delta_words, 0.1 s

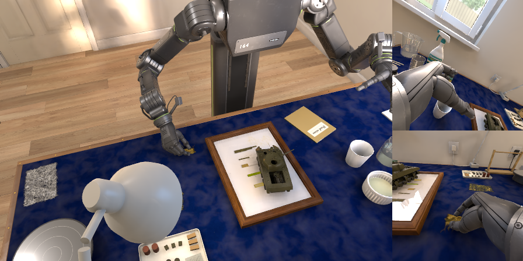R -68 766 594, 60 80 -6, -7 -3 -100, 6, tips 13 27 105, 13 53 105, 5 37 62, -8 34 55, -18 33 50. L 475 556 598, -73 32 -60, -64 -1 77, 81, tips 13 10 103, 18 -89 104, 3 -89 105, -11 -90 102, -24 -88 86. Camera 780, -4 75 66, 100 5 0

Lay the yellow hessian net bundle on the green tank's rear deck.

R close 6t500505500i500495500m500500500r500500500l500500500 L right 0 tipaway 0
